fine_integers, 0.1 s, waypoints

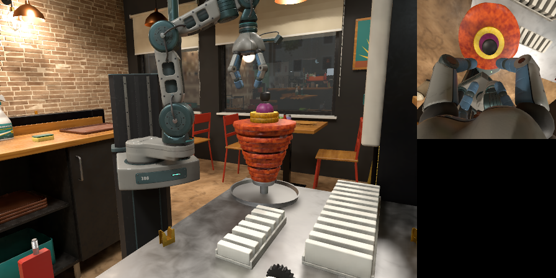R 269 335 388, 1 1 -100, 24 -97 -1, 61, tips 0 -40 157, 40 0 158, 0 40 157, -40 0 157. Base. Camera 1122 -96 382, -93 31 -19, 32 95 -3
26938,33512,38781,-31116,-3822,-133,6076,0,-3976,15734,4000,0,15767,0,4000,15734,-3962,0,15736,0,0,0

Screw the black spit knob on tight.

25033,31208,39017,-30916,-5590,57,6211,0,-3999,15741,3990,0,15773,0,4011,15729,-3938,0,15733,-1,0,4
